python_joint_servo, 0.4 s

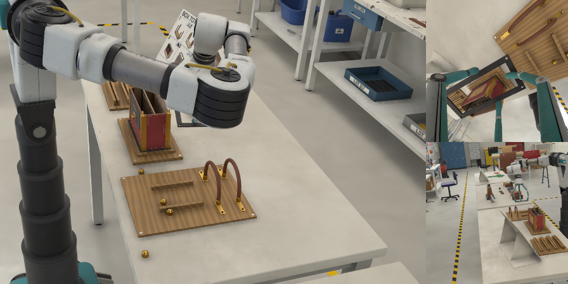R joints 81 51 -86 114 -90 74 46, 430 -74 191, 3 29 -96, -96 -25 -11, 84, tips 0 -55 199, 25 15 198, -50 34 199. Torso joints 475. Base. Camera -138 -1256 909, 41 75 -53, 90 -43 8
arm.servo_j([1.421, 0.899, -1.499, 1.994, -1.575, 1.293, 0.808])
arm.gripper.move(0.084)
arm.move_thumb(0.000, -0.055, 0.199)
arm.move_index(0.025, 0.015, 0.198)
arm.move_middle(-0.050, 0.034, 0.199)
torso.move(0.475)
base.move(0.000, 0.000, 0.000)

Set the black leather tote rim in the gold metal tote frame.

arm.servo_j([1.424, 0.709, -1.503, 2.033, -1.648, 1.302, 1.046])
arm.gripper.move(0.002)
arm.move_thumb(0.001, -0.015, 0.192)
arm.move_index(0.003, 0.002, 0.190)
arm.move_middle(-0.007, -0.008, 0.188)
